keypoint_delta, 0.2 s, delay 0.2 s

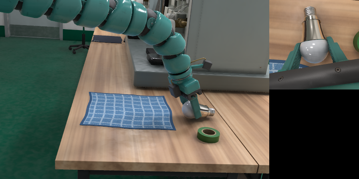R 209 387 924, 39 91 15, 38 -1 -93, 55. Camera 421, 2 34 94, 100 -7 0

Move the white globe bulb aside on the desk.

R501508499503500496499500504
